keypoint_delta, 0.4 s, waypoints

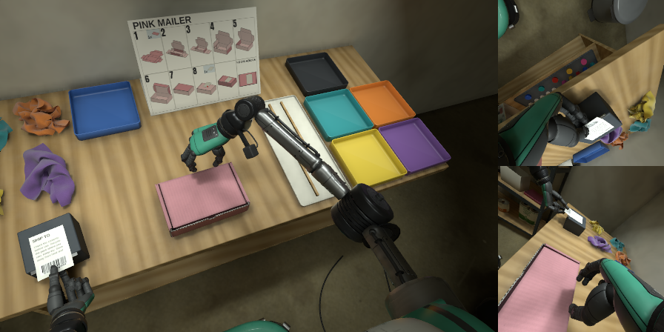R -27 711 438, 0 100 0, -97 0 -23, 43, tips 15 18 124, 24 76 125, 6 76 125, -10 40 66, -21 39 60. L -344 775 160, -50 2 87, -1 -100 1, 0, tips 15 -38 125, 24 -52 126, 6 -52 126, -10 -40 66, -21 -39 60. Base. Camera 1654, 11 84 53, 99 -13 0

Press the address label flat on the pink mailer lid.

R500500500t500500500i500500500m500500500r500500500l500500500 L498482501500515501502524498t502482492i498509496m500508495r500500497l500500497 B500500500
